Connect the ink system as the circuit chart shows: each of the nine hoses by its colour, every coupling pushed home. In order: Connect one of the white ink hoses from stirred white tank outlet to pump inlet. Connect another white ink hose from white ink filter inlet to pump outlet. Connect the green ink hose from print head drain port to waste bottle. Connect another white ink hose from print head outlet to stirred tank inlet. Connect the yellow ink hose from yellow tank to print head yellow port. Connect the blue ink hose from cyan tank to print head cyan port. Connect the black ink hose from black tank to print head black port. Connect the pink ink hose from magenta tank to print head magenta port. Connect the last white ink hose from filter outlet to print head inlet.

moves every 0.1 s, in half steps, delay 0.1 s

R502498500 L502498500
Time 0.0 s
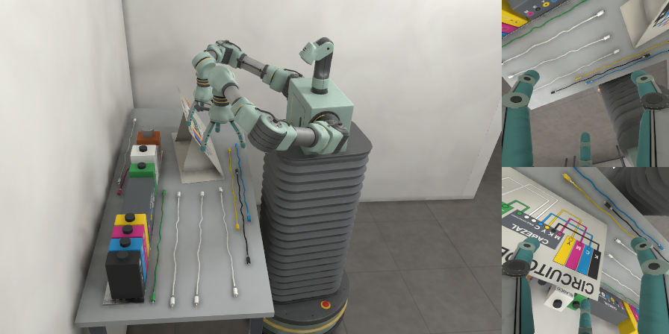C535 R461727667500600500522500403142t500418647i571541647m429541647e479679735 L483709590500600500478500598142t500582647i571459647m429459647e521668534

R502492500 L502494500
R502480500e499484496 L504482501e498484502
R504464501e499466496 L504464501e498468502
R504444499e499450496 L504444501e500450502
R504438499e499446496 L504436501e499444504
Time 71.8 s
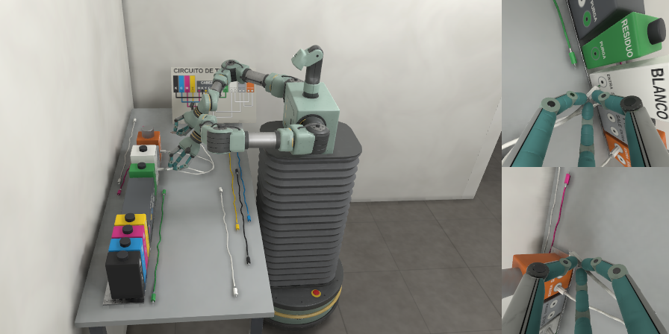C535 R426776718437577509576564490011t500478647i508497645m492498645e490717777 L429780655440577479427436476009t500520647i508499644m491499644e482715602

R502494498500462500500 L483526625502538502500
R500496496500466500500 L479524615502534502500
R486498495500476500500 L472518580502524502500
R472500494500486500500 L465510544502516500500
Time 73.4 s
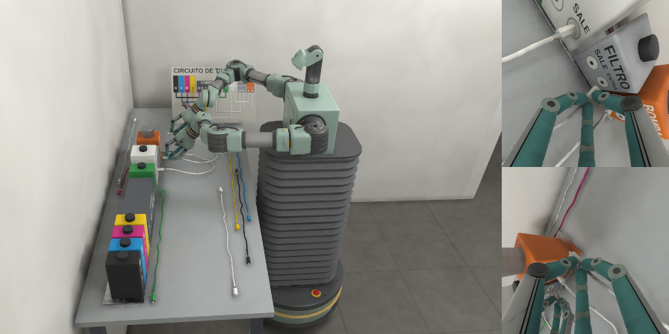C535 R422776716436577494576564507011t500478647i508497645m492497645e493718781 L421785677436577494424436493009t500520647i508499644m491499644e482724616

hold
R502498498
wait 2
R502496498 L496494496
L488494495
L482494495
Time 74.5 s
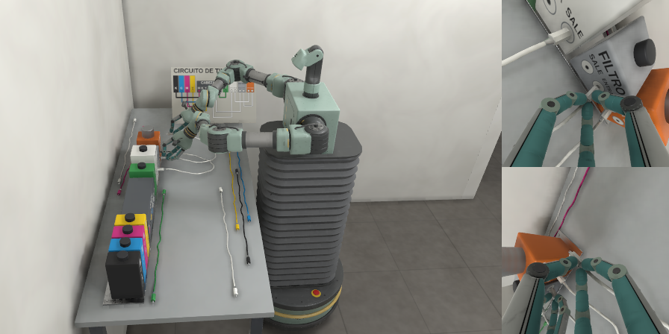C535 R422776716436577494576564507010t500478647i508497645m492497645e493718781 L418785677436577494424436493009t500520647i508498644m491498644e482724616

hold
L492496493499500508500
L486494493499500516500
L481492491499500518500
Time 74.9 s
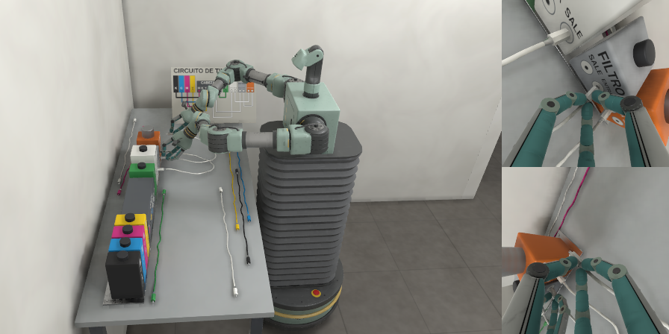C535 R422776716436577494576564507010t500478647i508497645m492497645e493718780 L417785677434575494425434493009t500520647i508497644m491497644e482725616

L479492490499498516500
L481494491499498512500
hold
L489496491
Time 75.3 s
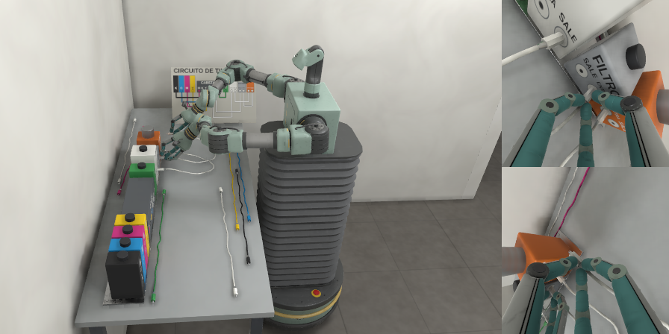C535 R422776716436577494576564507010t500478647i508497645m492497645e493718780 L416784676429570494430429493010t500520647i508494645m491496645e482725616

hold
Li487507492m513506493
L493494491i506498501m494496501
R500498496 L507490492498498502500i512495502m489493502
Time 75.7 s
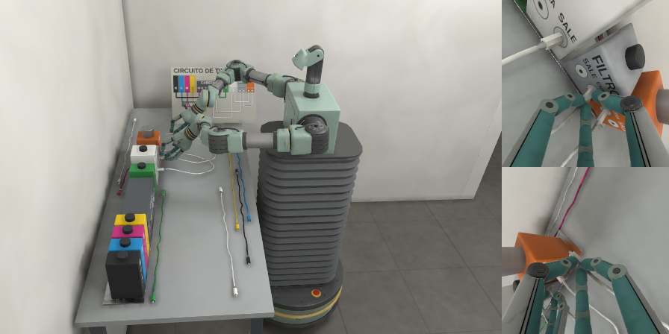C535 R422776716436577494576564507010t500478647i508497645m492497645e493718780 L415784676429570494430429493013t500520647i509494645m489494645e482725616

R500498494 L526480496498498498500i514494502m488493502
R503496492 L546456499501500490500i510495502m490494502
R505496488 L554428496501500486500i502499501m498499501
R505500462 L550424470501500486500i498501500m502501500
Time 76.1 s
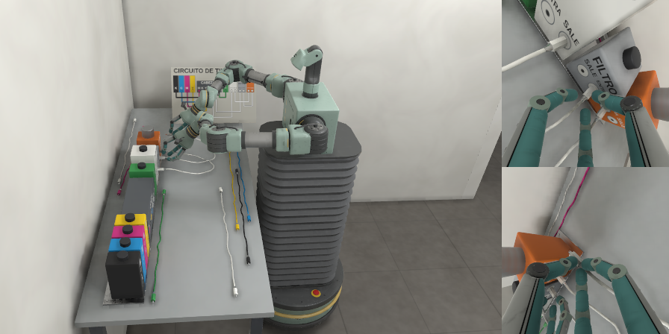C535 R422776715436577494576564507010t500478647i508497645m492497645e492718780 L421776675433574493427432493028t500520647i520489647m479488647e481720614

R505506436 L540440443501500488500
R501510426 L529468410
R501510434 L518486395
R500520452 L516496391m501501500
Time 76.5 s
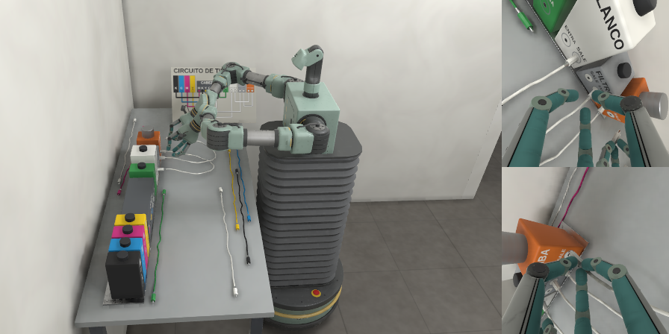C535 R422778705436577494576564507010t500478647i508497645m492497645e486720772 L426771663436576494424435493025t500520647i518490647m482489647e482714600

R498528468 L513498401
R489534483 L511496427
R481530491 L507496456
R482520497 L503496480
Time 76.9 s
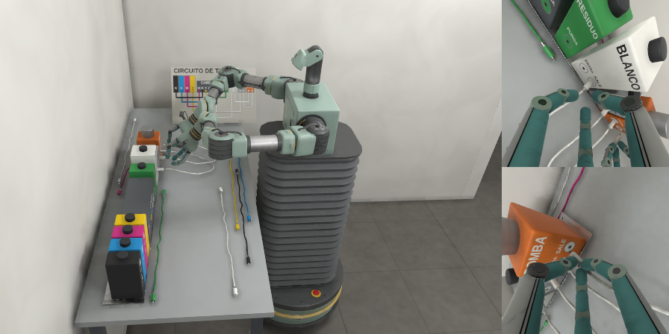C535 R420783701436577494576564507010t500478647i508497645m492497645e484723768 L428771650436576494424435493024t500520647i518490647m483490647e485713587

R490508497
hold
hold
hold
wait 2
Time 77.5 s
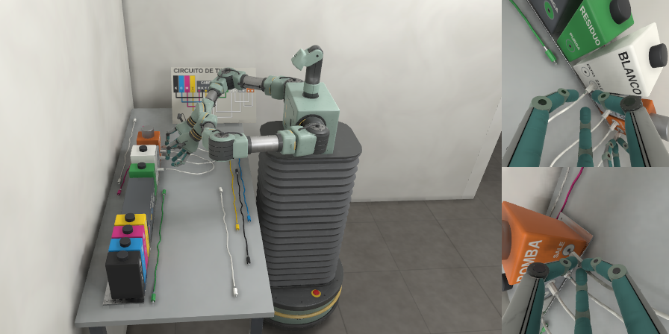C535 R418785700436577494576564507010t500478647i508497645m492497645e484724767 L428771649436576493424435493024t500520647i518490647m483490647e485713586

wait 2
R496496500 L504498500
R492496499
R486496499
R486498499
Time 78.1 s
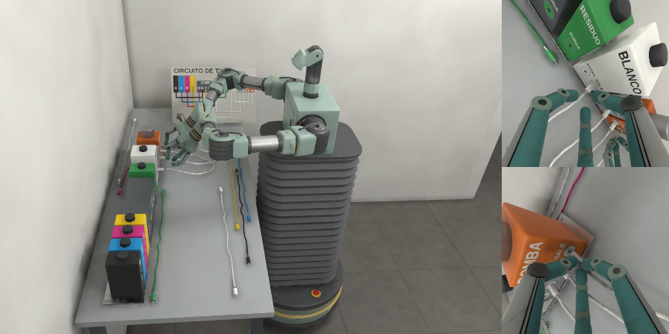C535 R417785701436577494576564507010t500478647i508498645m492498645e483724767 L428771649436576493424435493024t500520647i518490647m483490647e485713587

hold
hold
hold
R488498499499500508500
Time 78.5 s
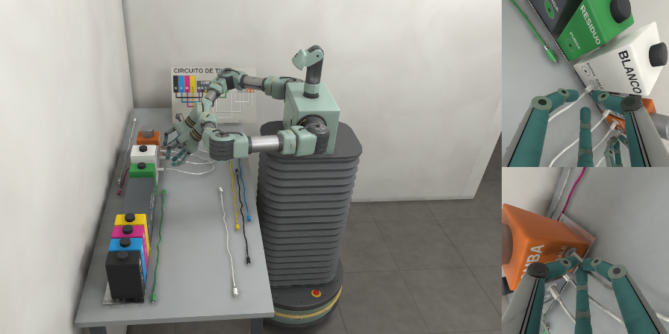C535 R416785701436577494576564507010t500478647i508498645m492498645e483724766 L428771649436576493424435493024t500520647i518490647m483490647e485713587

R484498497499500514500
R480496497499500518500
R478496496499500518500
R480494499 L500498498
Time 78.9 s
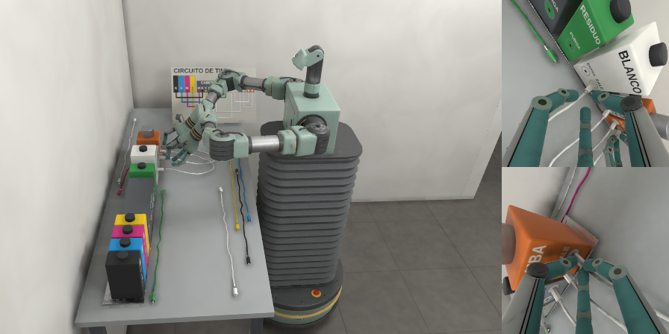C535 R415785700431572493572569507009t500478647i508502646m493502645e484727767 L428771649436576493424435493024t500520647i518490647m483490647e485713587

hold
hold
hold
R482494501
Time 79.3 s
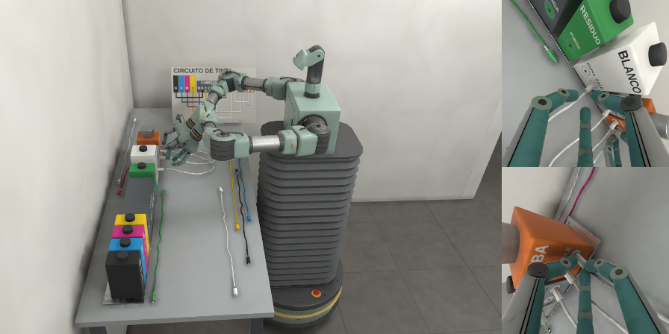C535 R415785700430571493570571507010t500478647i508504646m493504645e484727767 L428771649436576493424435493024t500520647i518490647m483490647e485713587

hold
R480492501
R480492501
R480492501
hold
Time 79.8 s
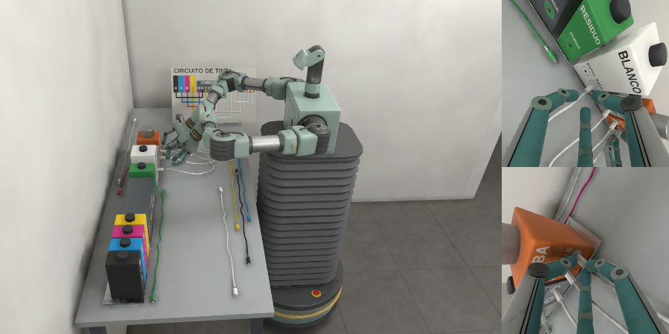C535 R414784700430571493571570507011t500478647i508505646m492505646e484727767 L428771649436576493424435493024t500520647i518490647m483490647e485713587

hold
hold
hold
R484494501
hold
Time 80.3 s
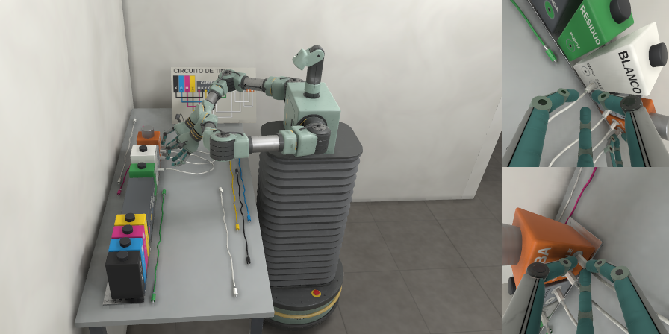C535 R414784700430571492570571507011t500478647i508505646m492504646e484727767 L428771649436576493424435493024t500520647i518490647m483490647e485713587

R484494501
R482492501
R480492501
R478490502
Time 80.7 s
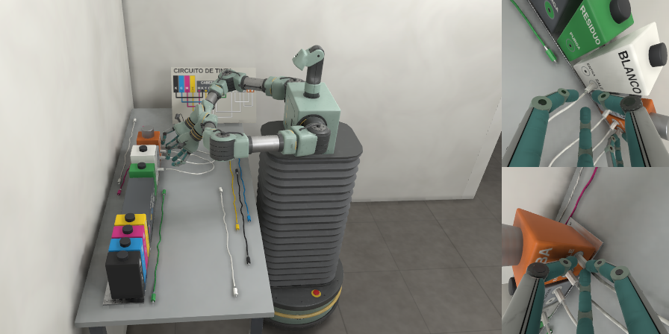C535 R413784700430571492571571507011t500478647i508505646m492504646e483727766 L428771649436576493424435493024t500520647i518490647m483490647e485713587

hold
hold
hold
R494494504t500504499i497496497m503497497
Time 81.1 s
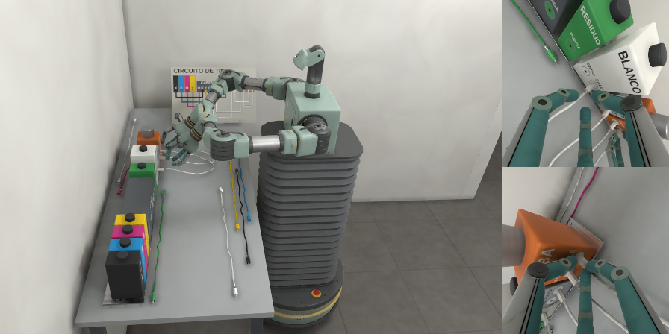C535 R413783700430571492571570507012t500478647i508506647m492505646e483726766 L428771649436576493424435493024t500520647i518490647m483490647e485713587

R508490505500502502500t500503500i512505500m489506501
R524470506500502498500i513506500m488507501
R540446505501500490500i514507501m487507501
R550426502503500486500i504503501m496502501 L506494498500500500500
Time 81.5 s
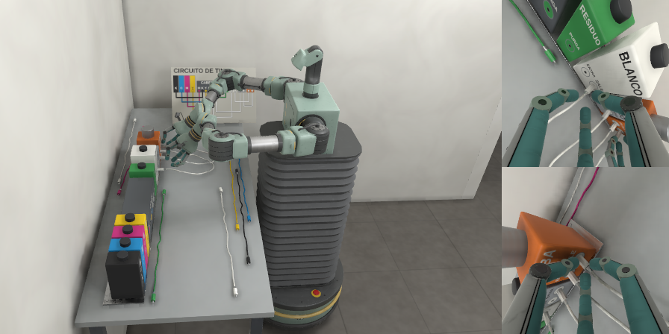C535 R415780701431572493572569507025t500481647i518510646m482511647e484723768 L427772649436577493424436493024t500520647i518490647m483490647e485713586

R548424502503500486500t500500499i499500500m501499500 L508492499
R534448501503500490500i497499500
R516474499500500494500
hold
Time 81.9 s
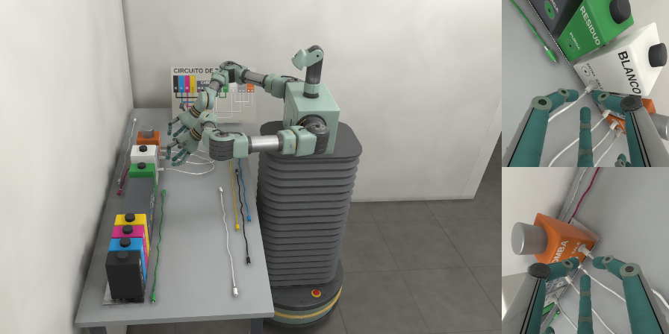C535 R422770702436576494576565508024t500481646i518510646m482510647e485716770 L428771649436577493424436493024t500520647i518490647m483490647e485713587

hold
hold
hold
B500506500
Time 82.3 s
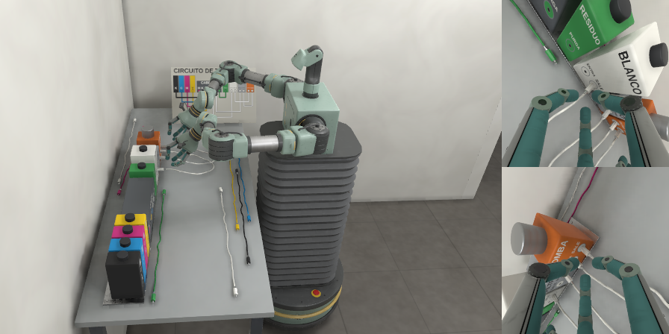C535 R422770701436577494576564507024t500481646i517510646m482510647e485716770 L428771649436577493424436493024t500520647i518490647m483490647e485713587

B500516500
B500528500
B500539500
B500550500
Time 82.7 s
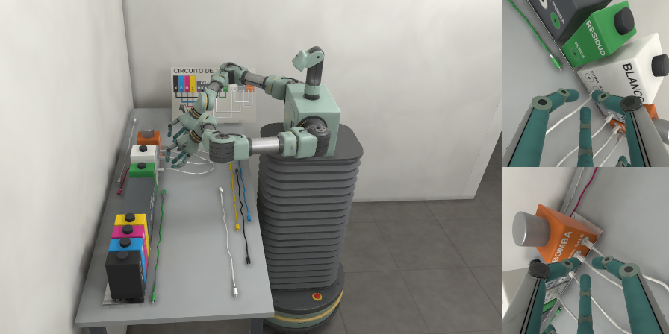C535 R423771689436577493576564507024t500481646i517510646m482510647e486715759 L429771637436577493424436493024t500520647i518490647m483490647e487713576

B501558500
B501564500
B500567500
B500569500
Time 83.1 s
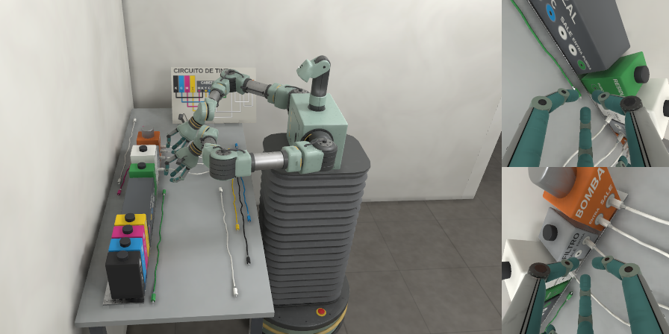C535 R425771666436577494576564508024t500481646i517510646m482510647e488716734 L431771613436577494424436493024t500520647i518490647m483490647e489713551

B500568500
B500566500
B500561500
B500555500
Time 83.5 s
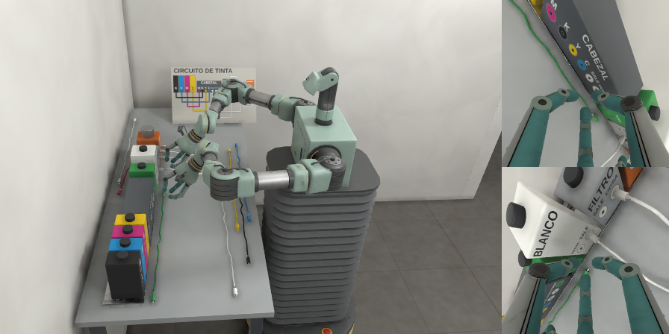C535 R428770638436577494576564508024t500481646i517510646m482510647e491716707 L434771586436577494424436493024t500520647i518490647m483490647e491713524

B500546500
B500536500
B501524500
B500512500
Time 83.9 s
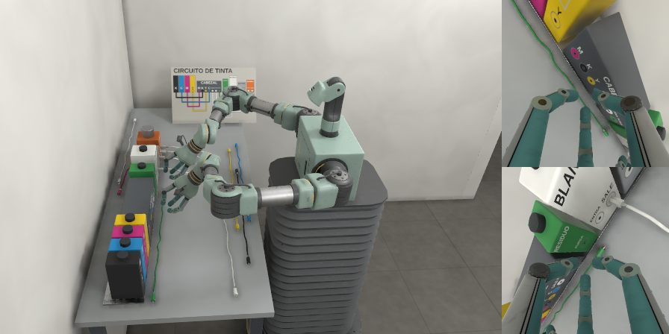C535 R429770622436577494576564508024t500481646i517510646m482510647e493716692 L435771570436577494424436492024t500520647i518490647m483490647e493713508

hold
hold
hold
hold
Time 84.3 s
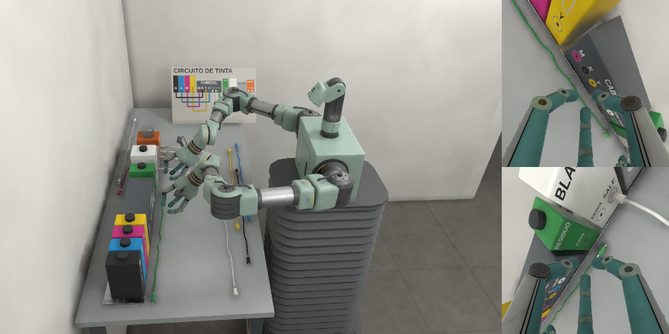C535 R429771623436577494576564507024t500481646i517510646m482510647e493716691 L435771571436577493424436493024t500520647i518490647m483490647e493713508

hold
hold
hold
hold
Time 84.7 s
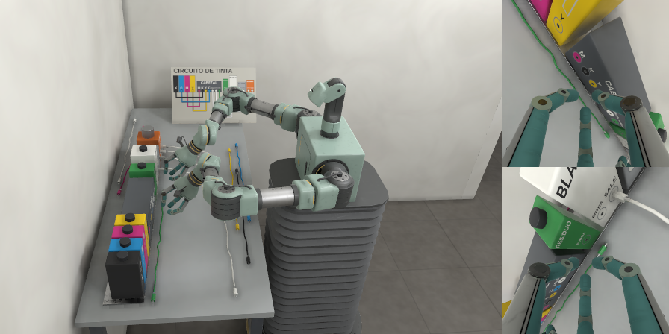C535 R429770622436577494576564508024t500481646i517510646m482510647e493716691 L435771570436577494424436493024t500520647i518490647m483490647e493713507

R502496498500500502500t500501500i499499500m502499500 L506496470500500502500t500498500i498501500m502501500
R503496492t500504500i496498500m504498500 L509498438t500495500i495502500m505503500
R503496488500500504500m505498500 L511496401500500504500t500495500i495502500
R503496484500500506500t500504500i496498500m505497500 L513496381500500506500t500495500i495503500m505503500
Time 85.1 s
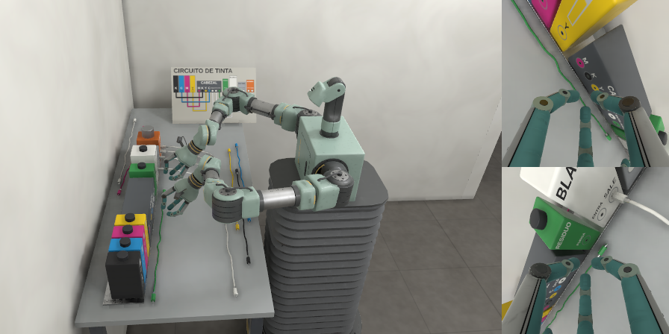C535 R429770622436576493576565507018t500484646i515509647m485509647e492716690 L436771562435576493424435493017t500516647i515492647m486492647e496713500

R503496486500500506500t500504500i496497500m505497500 L514496371500500506500t500495500i495503500m506503500
R505496486500500506500t500504500i496497500m505497500 L514496371500500506500t500495500i495503500m505503500
R503494488500500506500t500504500i496497500m505497500 L513496373500500506500t500495500i495503500m506503500
R503496488500500506500t500504500i495498500m505497500 L511498374500500506500t500495499i495503499m506503499
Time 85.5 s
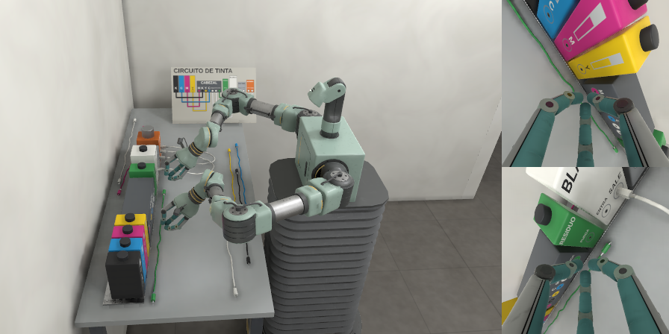C535 R429770619433574493573568507006t500489646i510506647m491505647e492717689 L438770537432573493427432493003t500510647i509495647m492496647e506715481

R499502488500500506500t500504501i495498500m505497500 L507502374500500506500t500495499i495503499m505503499
R495510488500500506500t500504501i495498500m505497500 L503510374t500498499i497501498m503502498
R489524487t500505500i495497500 L497522375500500504500t500495497i493504496m507504495
R481538487500500504500t500503498i496498498m505497497 L489536379t500492496i489506494m512507493
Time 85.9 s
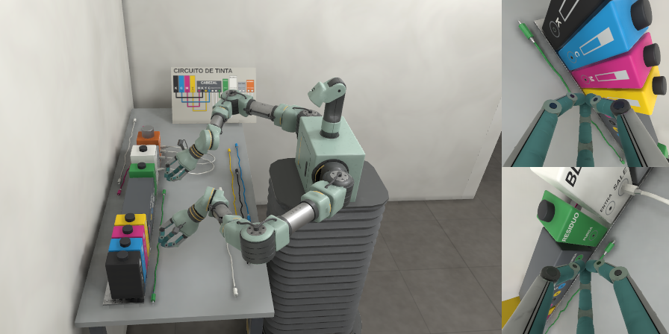C535 R428773617431572493571570507000t500492648i507504648m494504649e491719688 L438773516430572493429430493000t500508646i507496646m494496647e519718466

R473554486t500507496i491495495m510494494 L482552388t500491495i488507493m513507492
R467564488t500511494i487492491m514492491 L475562398500500502500t500491496
R467562490i486492492m514492491 L474562416
R472552494 L479552432
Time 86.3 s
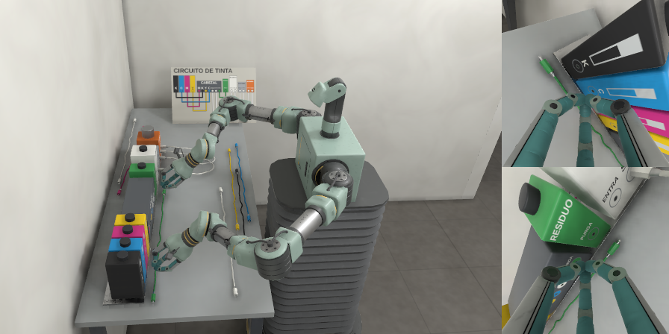C535 R422783615430571493571570507000t500493647i506503647m495503648e489726683 L433784499430571493429430493000t500507646i506497646m495497647e528724459

R484530497 L487530459
R496512502 L495512482
hold
hold
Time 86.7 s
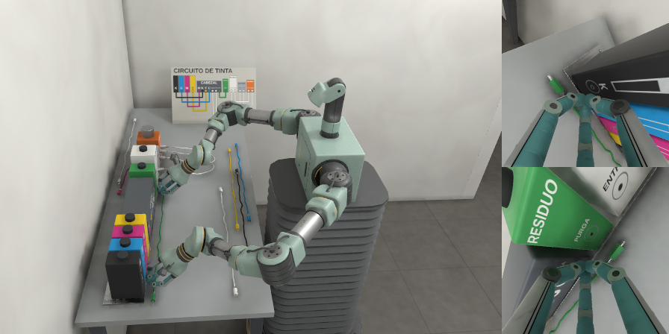C535 R421786614430571493571570507000t500493647i506503647m494503648e488728682 L432787495430571493429430493000t500507646i506497646m495497647e529726459

R502498502
hold
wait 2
R500498502 L502496504
hold
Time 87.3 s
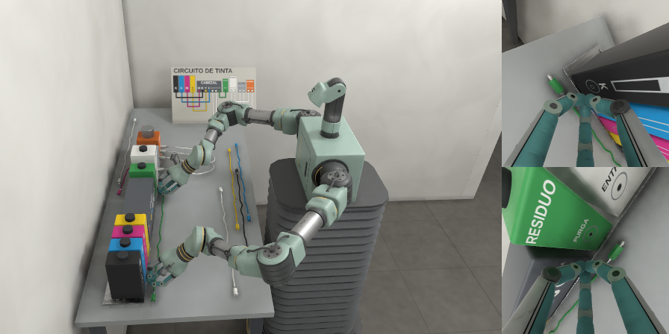C535 R420786615430571493571571507000t500493647i506503647m494503648e489728682 L432787495430571493429429493000t500507646i506497646m495497647e529726459

hold
hold
hold
R500516500 L498514500
R498534502 L496532500
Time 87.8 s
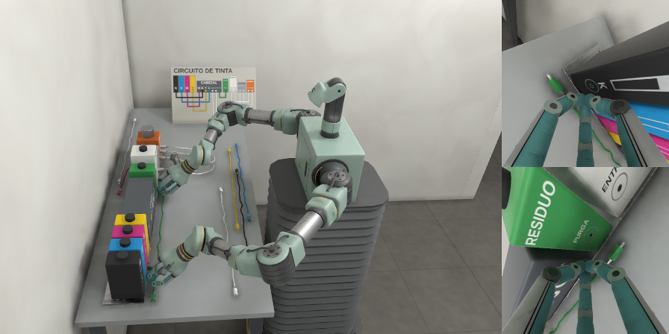C535 R420787615430571493570571507000t500493647i506503647m494503648e489729682 L432787495430571493430429493000t500507646i506497646m495497647e528726459

R496548502 L494546502
R496546502 L496546502
R510530503 L510530503
R530514504 L530514504
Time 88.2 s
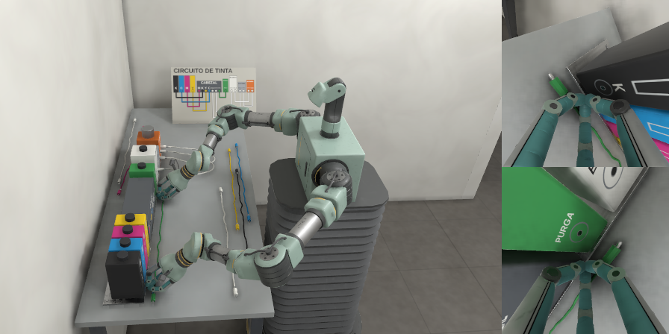C535 R420795615430571493570571507000t500493647i506502647m494503648e489733681 L431795496430571493430429493000t500507646i506497646m494497647e527730461

R554504508m515492491 L552502506
R566502507 L566500507
R566500507 L566500505
R556496508 L556496504
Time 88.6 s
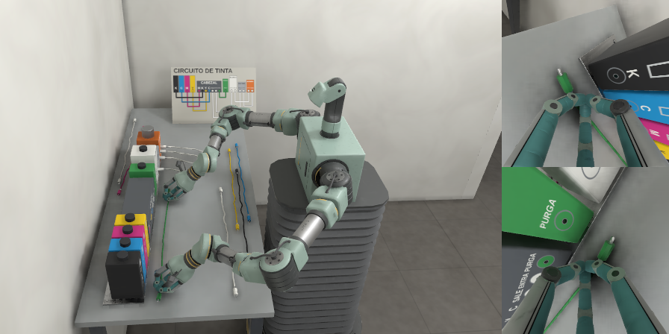C535 R428795615430571493570571507000t500493647i506502647m495503648e491735684 L440795496430571493430429493000t500507646i506497646m494497647e533731457

R530476504 L530474502
R506450502 L506450500
R494424502 L494424502
R498418502 L496418502
